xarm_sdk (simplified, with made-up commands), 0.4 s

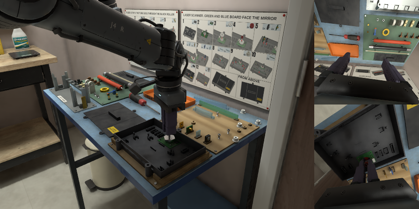R 230 -245 48, 0 0 -100, 27 96 0, 12. L 323 170 235, 19 -2 -98, 12 99 0, 94. Base. Camera -147 -679 385, 56 72 -41, 78 -62 -3
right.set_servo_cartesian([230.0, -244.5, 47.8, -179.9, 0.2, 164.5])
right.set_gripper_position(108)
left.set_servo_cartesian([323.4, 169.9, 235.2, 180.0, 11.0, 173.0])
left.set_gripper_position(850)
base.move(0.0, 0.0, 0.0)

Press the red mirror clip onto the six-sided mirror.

right.set_servo_cartesian([229.8, -244.6, 41.2, -179.9, 0.2, 164.5])
right.set_gripper_position(0)
